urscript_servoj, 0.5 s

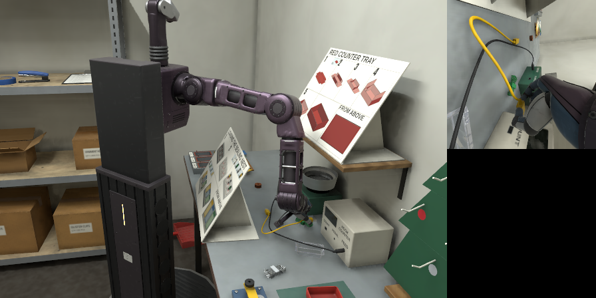R joints -12 93 -92 83 -95 -69 134, 144 -556 61, 45 -48 -75, 73 68 1, 5, tips 14 26 90, 16 49 92, 5 38 53, -8 36 47, -18 35 43. Torso joints 692. Base. Camera -879 -901 705, 78 52 -35, 56 -83 1
servoj([-0.2180, 1.6164, -1.6122, 1.4551, -1.6597, -1.2005, 2.3378])
rq_move(240)
set_thumb([0.014, 0.026, 0.090])
set_index([0.016, 0.049, 0.092])
set_middle([0.005, 0.038, 0.053])
set_ring([-0.008, 0.036, 0.047])
set_little([-0.018, 0.035, 0.043])
set_torso([0.692])
set_base([0.000, 0.000, 0.0000])

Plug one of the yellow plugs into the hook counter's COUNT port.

servoj([-0.2200, 1.6259, -1.6125, 1.4466, -1.6842, -1.2210, 2.3187])
rq_move(255)
set_thumb([0.015, 0.040, 0.084])
set_index([0.018, 0.034, 0.083])
set_middle([0.005, 0.037, 0.053])
set_little([-0.018, 0.034, 0.044])
